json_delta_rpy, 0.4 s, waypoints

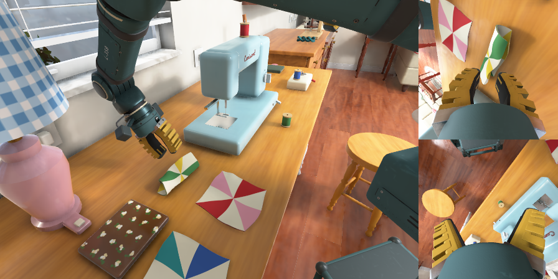R 465 21 314, 0 0 -100, 0 100 0, 87. L 461 498 76, -25 -44 -86, 50 71 -50, 30. Camera -21 513 402, 81 -21 -54, -28 -96 -4

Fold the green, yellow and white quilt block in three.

{"right": {"position": {"x": -0.2, "y": 0.0, "z": 0.1}}, "left": {"position": {"x": -6.7, "y": -3.5, "z": 10.0}, "rotation": {"roll": 9.8, "pitch": -0.9, "yaw": 19.3}, "grip": 0.41}}
